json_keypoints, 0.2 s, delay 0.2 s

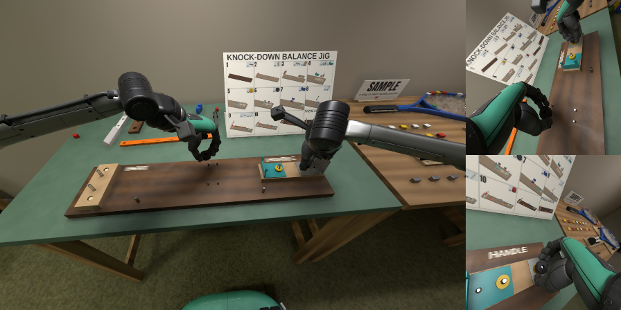R 450 -253 74, 1 0 -100, 72 -69 0, 32, tips 15 24 124, 23 70 125, 6 72 125, -11 42 56, -22 42 51. L 472 34 107, 0 1 -100, -64 77 1, 23, tips 16 -27 125, 24 -64 125, 7 -66 126, -10 -41 61, -21 -40 56. Base. Head -5 38. Camera 146 -8 434, 69 -7 -72, -9 -100 1
{"right": {"points": [449.7, -253.0, 193.9, 431.8, -234.8, 73.9, 469.1, -270.7, 74.0], "thumb": [14.7, 23.9, 124.0], "index": [23.4, 69.9, 124.8], "middle": [5.8, 71.6, 125.0], "ring": [-10.5, 42.2, 56.3], "little": [-22.0, 41.6, 51.3]}, "left": {"points": [472.1, 33.0, 227.3, 457.7, 50.2, 107.4, 485.5, 17.1, 107.1], "thumb": [15.6, -27.0, 124.5], "index": [24.0, -64.2, 125.5], "middle": [6.7, -66.3, 125.8], "ring": [-9.9, -41.4, 61.4], "little": [-21.4, -39.6, 55.7]}, "base": [0.0, 0.0, 0.000], "head": [-0.088, 0.662]}

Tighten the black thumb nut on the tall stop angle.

{"right": {"points": [449.0, -253.1, 193.5, 427.1, -236.7, 73.5, 472.2, -268.7, 73.6], "thumb": [14.7, 21.3, 124.0], "index": [23.4, 71.2, 124.8], "middle": [5.8, 72.7, 125.1], "ring": [-10.5, 40.2, 62.2], "little": [-21.1, 39.2, 58.7]}, "left": {"points": [471.9, 33.2, 227.4, 462.4, 44.5, 107.5, 480.4, 23.1, 107.3], "thumb": [15.6, -31.2, 123.6], "index": [23.7, -63.0, 125.2], "middle": [6.6, -63.4, 124.8], "ring": [-10.0, -41.5, 60.8], "little": [-21.2, -39.5, 55.8]}}
